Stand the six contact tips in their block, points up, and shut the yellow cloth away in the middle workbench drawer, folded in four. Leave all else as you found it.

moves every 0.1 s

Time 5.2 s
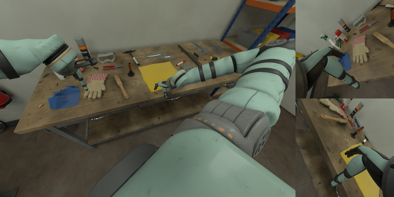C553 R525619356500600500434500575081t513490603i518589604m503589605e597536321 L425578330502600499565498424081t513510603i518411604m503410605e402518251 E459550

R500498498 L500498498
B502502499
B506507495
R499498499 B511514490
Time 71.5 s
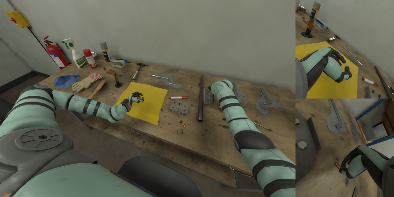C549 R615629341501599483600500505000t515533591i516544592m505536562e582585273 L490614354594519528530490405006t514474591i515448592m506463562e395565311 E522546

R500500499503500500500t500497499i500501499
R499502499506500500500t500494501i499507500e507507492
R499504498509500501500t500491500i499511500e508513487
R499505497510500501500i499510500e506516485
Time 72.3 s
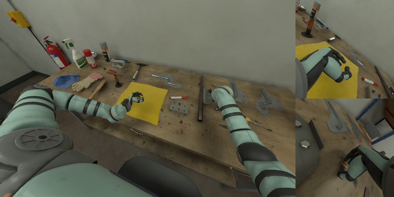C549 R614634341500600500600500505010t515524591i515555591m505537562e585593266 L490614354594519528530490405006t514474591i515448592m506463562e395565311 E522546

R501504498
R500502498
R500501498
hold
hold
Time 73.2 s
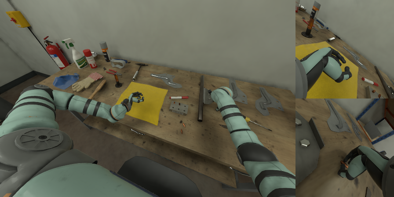C549 R614635341500600501600500505003t515528590i515551591m505537562e585594266 L490614354594519528530490405006t514474591i515448592m506463562e395565311 E522546

Ri500496500
Rt500501500i501496501
Rt500502500i501496501
Rt500503501i500498501
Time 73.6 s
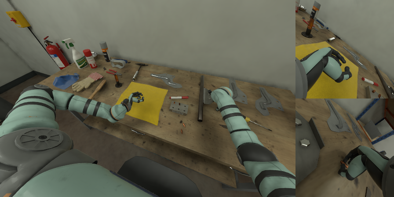C549 R614635341500600501600500505000t515530591i516548592m505537562e585594266 L490614354594519528530490405006t514474591i515448592m506463562e395565311 E522546

Rt500500499i499500500
Rt500502498i500498498m500500498
Rm500500497
R500500498t501503499i501497499
R500497498m500500497
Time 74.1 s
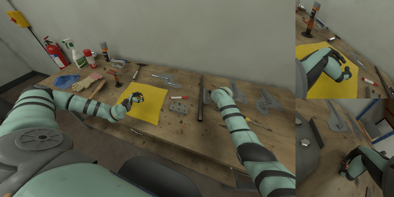C549 R614635341500600501600500505000t515530589i516547590m505537560e585594266 L490614354594519528530490405006t514474591i515448592m506463562e395565311 E522546

R500495498i500497500
R500493499m500500497
R500492499t500503499i500497499
R500492499m500500497
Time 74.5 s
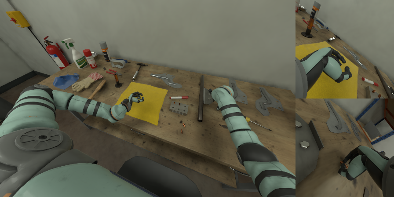C549 R614633341500600500600500505000t515530590i516547591m505537557e585594265 L490614354594519528530490405006t514474591i515448592m506463562e395565311 E522546

R501494499
hold
Ri501496498
hold
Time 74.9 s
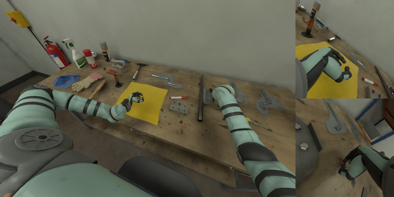C549 R614632341500600500600500505000t515530590i516547591m505537555e585593266 L490614354594519528530490405006t514474591i515448592m506463562e395565311 E522546

hold
R500494499t500502499i500498499
R499490499t500502500m500500501
R499488498t500501500
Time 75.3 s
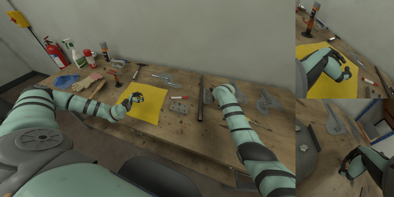C549 R614630341500600500600500505000t515530590i516546591m505537555e585593266 L490614354594519528530490405006t514474591i515448592m506463562e395565311 E522546

R500486498i500499500m500500502
R500485499m500500503
R500486499
R500491498m500500503
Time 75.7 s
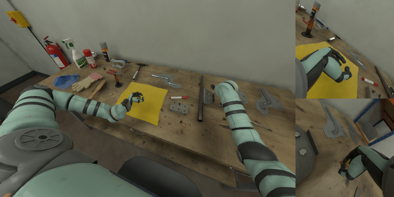C549 R614624341500600500600500505000t515530590i515547592m505537558e585593266 L490614354594519528530490405006t514474591i515448592m506463562e395565311 E522546

hold
Ri500499499
Rt499500500m500500501
R499498499
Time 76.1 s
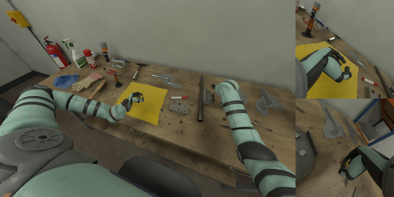C549 R614624341500600500600500505000t515530590i516547592m505537559e585593266 L490614354594519528530490405006t514474591i515448592m506463562e395565311 E522546

R494495500504499501500
R489492500508499501500m500500501
R483488501511498502500t501501500
R477485502514497503500e498513489
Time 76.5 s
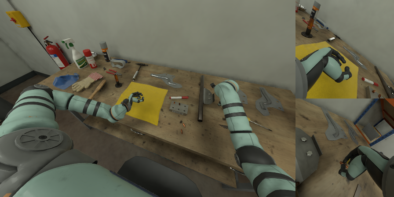C549 R609621342498599511600501507000t514530590i516547591m505536560e584597263 L490614354594519528530490405006t514474591i515448592m506463562e395565311 E522546

R476486501515497503500e498514487
R477488500515498503500e497514487
R476489499515498503500
R475490499515497503500
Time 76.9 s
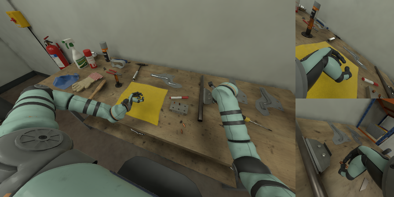C549 R598616343494594534599503511000t515530591i516547591m505536560e583604257 L490614354594519528530490405006t514474591i515448592m506463562e395565311 E522546

R475493499515497503500
R476497500515497504500
R477499500515497504500
R477500499515497503500e501510484
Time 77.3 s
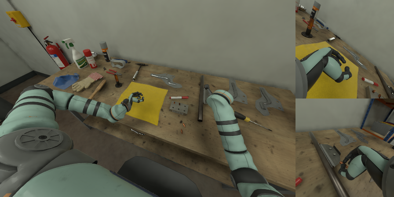C549 R587614343487583554599504517000t515530591i516547591m505536560e581610250 L490614354594519528530490405006t514474591i515448592m506463562e395565311 E522546

R477500499515497503500e502509484
R477501499515497503500e501508484
R477502500515497503500e500508485
R477502500515497503500e499507486
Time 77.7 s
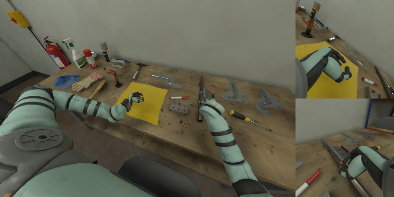C549 R576615344482568571598504522000t515530591i516547591m505536560e581614243 L490614354594519528530490405006t514474591i515448592m506463562e395565311 E522546

R477501500515497503500e498507487
R478501500515497503500e498507488
R477503500516497503500e496507489
R476505501516497504500
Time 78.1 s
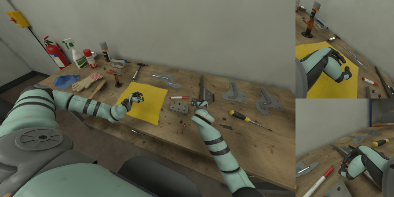C549 R566617345476549584596502527000t515531591i516546591m505536560e579617238 L490614354594519528530490405006t514474591i515448592m506463562e395565311 E522546

R477512501515497504500
R480518501515498503500e481509488
R486520501512498502500e482508490
R490517500508498501500
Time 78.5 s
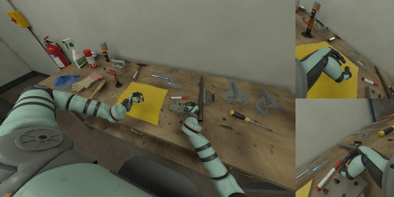C549 R557624346471529591595501530000t515531591i516546591m505536560e573620233 L490614354594519528530490405006t514474591i515448592m506463562e395565312 E522546

R496509500
Rt499505500i500496500m500500502
hold
hold
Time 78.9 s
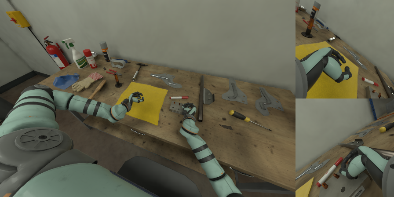C549 R556627346470526592595500531000t514534591i516544591m505536562e571621233 L490614354594519528530490405006t514474591i515448592m506463562e395565311 E522546

Rt500500499i500499500
Rt500500499
R500498499m500500499
R500495499500497498500t501499500i500502500
R501492499499494495500t500494501i499507500m500501500
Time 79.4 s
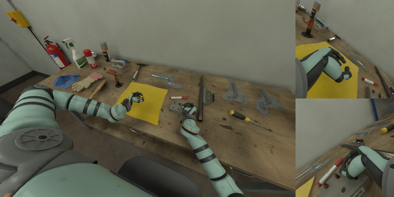C549 R556626346468527591594498534000t514533591i516545592m505536561e572621233 L490614354594519528530490405006t514474591i515448592m506463562e395565311 E522546

R502488499497491492500t500491501i499510500m500500501
R502484499497489490500t500492500m500500501e521493502
R502485499497488490500e523491503
R502488500497488489500
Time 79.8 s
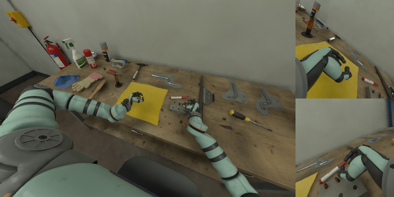C549 R556621346458537583586486549008t514525591i515554592m505536562e582617234 L490614354594519528530490405006t514474591i515448592m506463562e395565312 E522546

R503491502497488489500
R503494502497487490500
R504497502496488490500
R504498502496488489500
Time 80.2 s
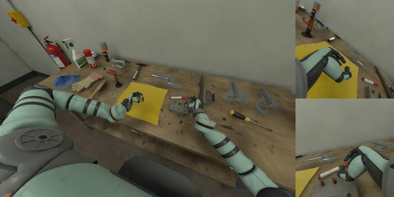C549 R558619347451549572572476565009t514524591i515554592m505536562e594609238 L490614354594519528530490405006t514474591i515448592m506463562e395565311 E522546

R504498502497488489500
R504499503497488490500
R504499503496487490500
R504498503496487489500
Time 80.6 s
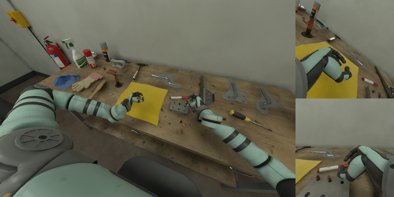C549 R560620349448561560554469579009t514524591i515554592m505536562e605598243 L490614354594519528530490405006t514474591i515448592m506463562e395565311 E522546

R503498503496488489500e519465517
R502499502496488489500e516464518
R503499502496488489500
R503498502496488490500
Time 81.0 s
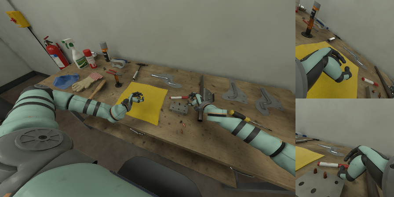C549 R562620350449573547533466588009t514524591i515554592m505536562e611583250 L490614354594519528530490405006t514474591i515448592m506463562e395565311 E522546

R503498502496488490500
R503499503496488489500
R502499504496488489500
R502498503496488489500
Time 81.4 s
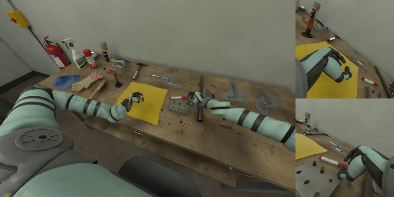C549 R563620352455583533510468594009t514524591i515554592m505536562e613568258 L490614354594519528530490405006t514474591i515448592m506463562e395565311 E522546

R502498503496488489500
R502498502496488489500
R502498502496488489500
R502499502496488489500
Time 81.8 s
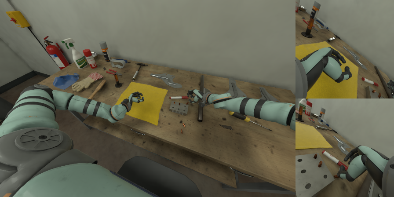C549 R565620354464591521487473595009t514524591i515554592m505536562e609552267 L490614354594519528530490405006t514474591i515448592m506463562e395565311 E522546

R502499502497488489500
R501499502497488489500
R501501502496488489500
R501502502496489489500
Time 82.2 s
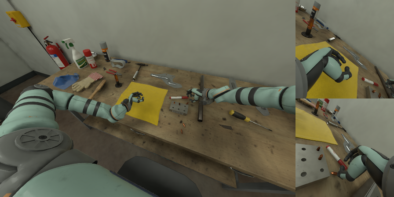C549 R566621355477597511466481592009t515524591i515554592m505536562e599541275 L490614354594519528530490405006t514474591i515448592m506463562e395565311 E522546

R500506501496489489500
R500509500496488489500
R500511499496488489500e479504511
R499511498497489489500e481507510
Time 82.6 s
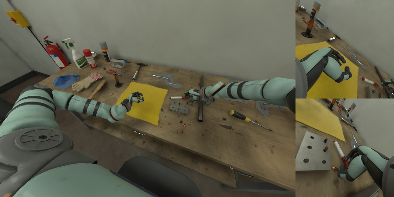C549 R567625356492600502448494585009t515524591i515554592m505536562e589539281 L490614354594519528530490405006t514474591i515448592m506463562e395565311 E522546

R500508498498491492500e484506508
R500504498498494494500e489505505
R500503498e495505503
Re498502501
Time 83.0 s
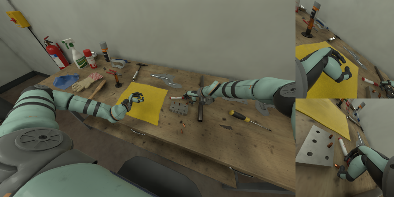C549 R567628356500600499441500581009t515524591i515554592m505536562e584541283 L490614354594519528530490405006t514474591i515448592m506463562e395565311 E522546

hold
hold
hold
R499501498500498500500
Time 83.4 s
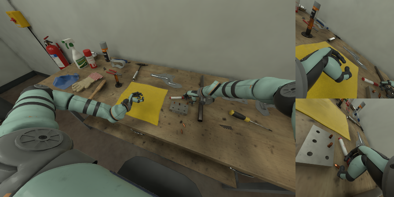C549 R567628356500600500441500581009t515524591i515554592m505536562e584541283 L490614354594519528530490405006t514474591i515448592m506463562e395565311 E522546

R499503499500497500500
R500505499501496500500
R500507499501496500500
R500508499500497500500
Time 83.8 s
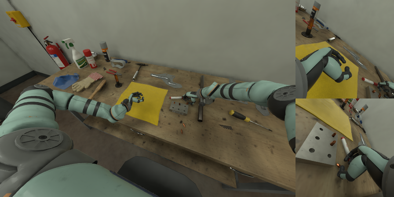C549 R566631356500600500436500577009t515524591i515554592m505536562e584545283 L490614354594519528530490405006t514474591i515448592m506463562e395565311 E522546

R500508498500497500500
R501507498
R500508499500499500500
R500506499
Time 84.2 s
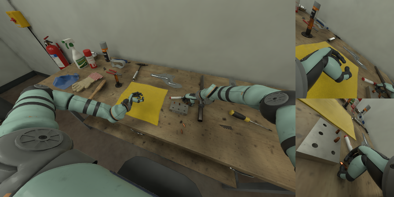C549 R566635357500600499434500575009t515524591i515554591m505536562e583550284 L490614354594519528530490405006t514474591i515448592m506463562e395565311 E522546

R500503498
hold
R501502498i499501501
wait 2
R502501497t500505500i500496501
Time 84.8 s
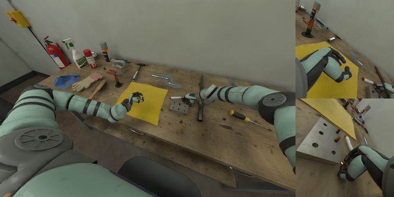C549 R566635357500600500434500575009t514524590i515554591m505536562e583551284 L490614354594519528530490405006t514474591i515448592m506463562e395565312 E522546

R503501497
R503501497
Ri500496501
Ri500496501
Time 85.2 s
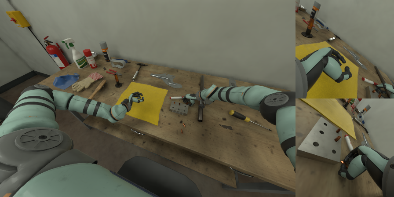C549 R567635356500600500434500575002t514529590i515550591m505536562e584550284 L490614354594519528530490405006t514474591i515448592m506463562e395565311 E522546

Rt500501500i500496501
Rt500503500i500500501
Rt500500499i500499500
Rt501502498i501498498m500500498
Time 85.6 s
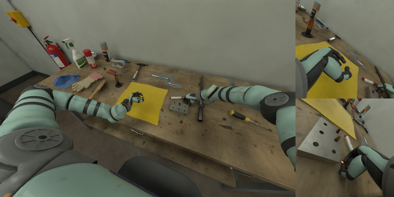C549 R567635356500600500434500575000t514529590i515548591m505536562e584550284 L490614354594519528530490405006t514474591i515448592m506463562e395565311 E522546

Rm500500497
Rt501503499i501497499
R501498497i500497500m500500497
R501495497m500500497
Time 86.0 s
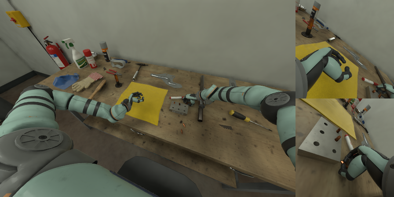C549 R567635356500600499434500575000t515530590i516547591m505537558e584550284 L490614354594519528530490405006t514474591i515448592m506463562e395565311 E522546

R501492497
R501490497t500503499i500497499m500500497
R500488498
R500487499
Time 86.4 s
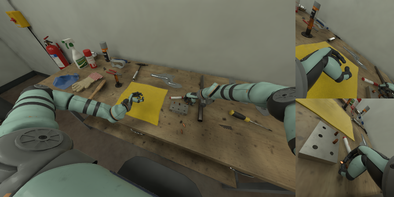C549 R567631356500600500434500575000t515530590i516547591m505537555e584546283 L490614354594519528530490405006t514474591i515448592m506463562e395565311 E522546

R500487499m500501499
R500486499
R500486498
R501487498
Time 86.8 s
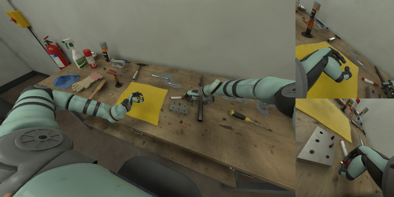C549 R567626356500600500434500575000t515530590i516547591m505537554e585541283 L490614354594519528530490405006t514474591i515448592m506463562e395565311 E522546

R501492498
hold
hold
hold
R501497498501503503500
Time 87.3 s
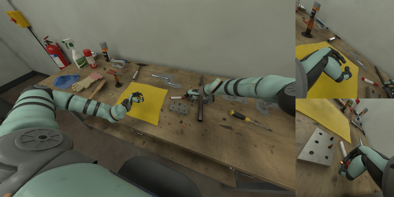C549 R567625356500600499434500575000t515530590i516547591m505537554e585540283 L490614354594519528530490405006t514474591i515448592m506463562e395565311 E522546

R501495498502507506500
R502493498503510509500
R503492498503512511500
R503492498503513512500
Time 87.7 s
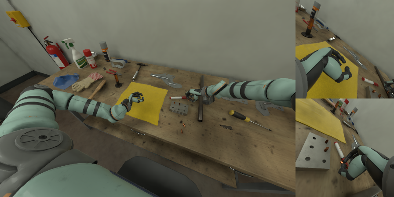C549 R567623355487599504446490584000t515530590i516547591m505537554e592540279 L490614354594519528530490405006t514474591i515448592m506463562e395565311 E522546

R502492497503513512500
R501493496504513512500
R500494496504513512500
R499496496503513512500
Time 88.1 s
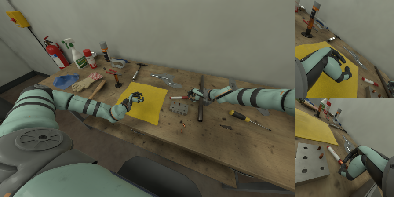C549 R567621354472595513468478592000t515530590i516547591m505537554e602543273 L490614354594519528530490405006t514474591i515448592m506463562e395565311 E522546

R498497496503513512500
R498498495504513512500
R498498495504513512500i501496498
R498499495504513512500
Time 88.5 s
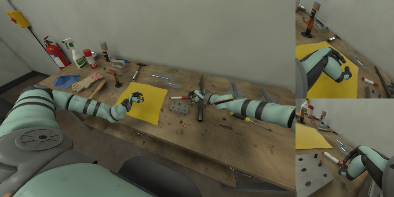C549 R565620353459588525492470595000t515530590i516546591m505537554e611555264 L490614354594519528530490405006t514474591i515448592m506463562e395565311 E522546

R498499495504513512500
R498499495504513512500e505541478
R496500495504513512500e500542479
R496500495504513512500e496544479
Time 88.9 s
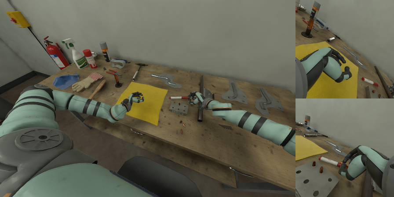C549 R564621351450578538517466592000t515530590i516546591m505537554e613573255 L490614354594519528530490405006t514474591i515448592m506463562e395565311 E522546

R497500496504513512500e492544480
R496499496504513512500e487542481
R495499495504513512500e483541481
R495499495505514512500e480540482
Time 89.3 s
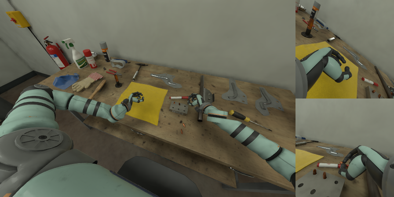C549 R562621349446566552541467585000t515530590i516546591m505537554e609590246 L490614354594519528530490405006t514474591i515448592m506463562e395565311 E522546

R495500495505514512500e477538484
R495499495504513512500e473536484
R495499495504513512500e470533485
R495499495504514512500
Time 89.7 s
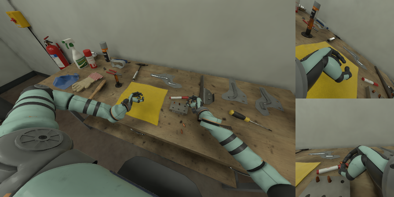C549 R560621348448553567563472572000t515530590i516546591m505537554e599606239 L490614354594519528530490405006t514474591i515448592m506463562e395565311 E522546

R495499495504514512500
R495499495504513512500
R495500496504513512500
R495502497504514512500
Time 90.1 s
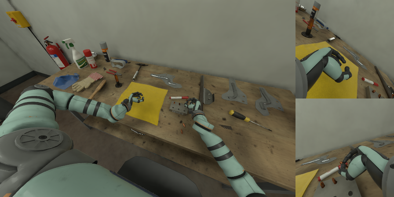C549 R558621347454540579581482556000t515530590i516546591m505537554e583617233 L490614354594519528530490405006t514474591i515448592m506463562e395565312 E522546

R496505497503514511500e460516494
R497509497503513511500e461512495
R497512498504513511500e460509496
R498511499503511509500
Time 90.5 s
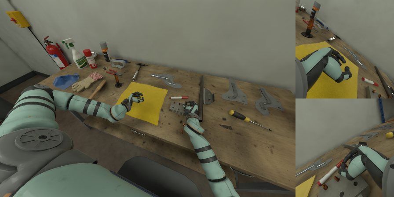C549 R556625346465529589593495538000t515530590i516546591m505537554e566623231 L490614354594519528530490405006t514474591i515448592m506463562e395565312 E522546

R498507499502507506500
R499502499501503503500
hold
hold
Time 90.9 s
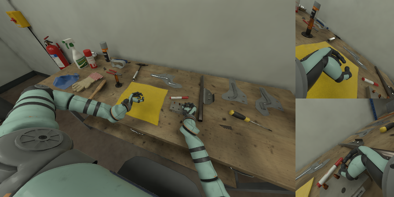C549 R556627347470526592595500532000t515530590i516545591m505537554e561623231 L490614354594519528530490405006t514474591i515448592m506463562e395565312 E522546

R500501499
R499504500
R500503500
R501501499
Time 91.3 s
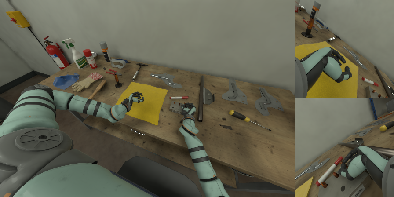C549 R556629347470526592595500532000t515530590i516545591m505537554e560623231 L490614354594519528530490405006t514474591i515448592m506463562e395565312 E522546

R501501498
hold
R501500497
hold
